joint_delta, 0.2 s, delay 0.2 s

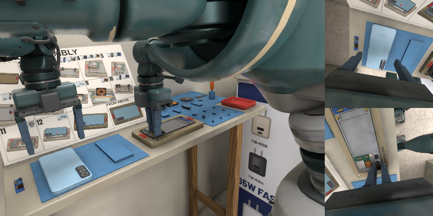R joints 74 -2 -89 95 -105 93 6, 330 104 34, 0 0 -100, -100 -2 0, 13. L joints 86 79 -92 122 -94 86 43, 362 341 74, 0 0 -100, 1 -100 0, 92. Torso joints 381. Base. Camera -116 395 271, 77 -56 -31, -60 -80 -6

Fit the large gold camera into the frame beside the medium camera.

R499499498497498498499496
